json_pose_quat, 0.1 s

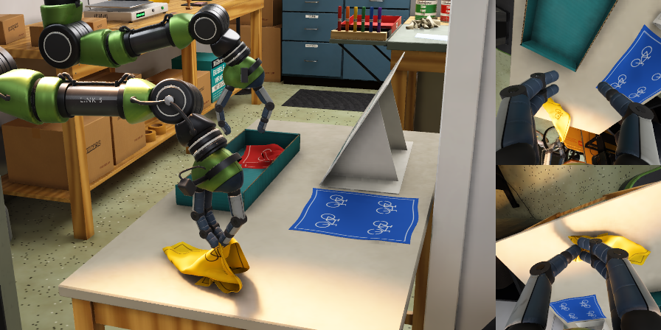R 611 -157 123, 3 1 -100, -97 23 -3, 0, tips 0 -5 146, 12 7 148, -12 8 147. L 505 255 190, 3 -10 -99, 92 39 -1, 58, tips 0 38 146, 12 -37 147, -12 -37 147. Base. Camera 1006 -1127 621, -32 89 -34, 94 33 -1
{"right": {"position": [0.611, -0.157, 0.123], "rotation": [0.015, -0.622, 0.783, -0.005], "gripper": 0.000, "thumb": [0.000, -0.005, 0.146], "index": [0.012, 0.007, 0.148], "middle": [-0.012, 0.008, 0.147]}, "left": {"position": [0.505, 0.255, 0.190], "rotation": [0.042, 0.552, 0.832, -0.034], "gripper": 0.058, "thumb": [0.000, 0.038, 0.146], "index": [0.012, -0.037, 0.147], "middle": [-0.012, -0.037, 0.147]}, "base": [0.000, 0.000, 0.000]}

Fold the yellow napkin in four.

{"right": {"position": [0.593, -0.144, 0.168], "rotation": [0.032, -0.562, 0.826, -0.020], "thumb": [0.000, 0.003, 0.142], "index": [0.012, 0.000, 0.145], "middle": [-0.012, 0.002, 0.145]}, "left": {"position": [0.500, 0.226, 0.192], "rotation": [0.088, 0.542, 0.833, -0.063], "gripper": 0.060, "thumb": [0.000, 0.039, 0.146], "index": [0.012, -0.039, 0.147], "middle": [-0.012, -0.039, 0.147]}}
